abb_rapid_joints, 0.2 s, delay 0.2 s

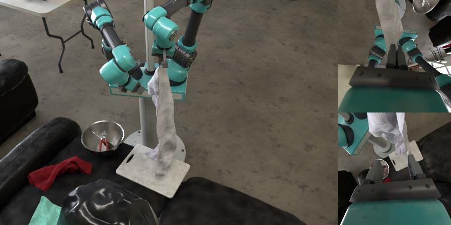R joints -29 39 73 19 94 -108, 545 35 1157, -53 37 -76, 63 77 -6, 60. L joints -29 13 95 -2 91 -147, 449 138 1245, -27 -14 -95, 3 -99 14, 2. Camera 1647 305 2057, -72 -8 -69, -12 99 1
T_ROB_R: MoveAbsJ [-28.6,38.8,73.5,19.2,94.1,-108.0], vmax, fine, tool0;
T_ROB_R: g_MoveTo 59.6;
T_ROB_L: MoveAbsJ [-29.0,12.7,95.2,-2.2,91.4,-147.3], vmax, fine, tool0;
T_ROB_L: g_MoveTo 2.0;

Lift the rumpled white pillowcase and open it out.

T_ROB_R: MoveAbsJ [-29.2,40.9,71.6,22.1,98.9,-116.6], vmax, fine, tool0;
T_ROB_L: MoveAbsJ [-37.5,7.0,96.8,-14.5,89.6,-154.4], vmax, fine, tool0;
T_ROB_L: g_MoveTo 0.0;
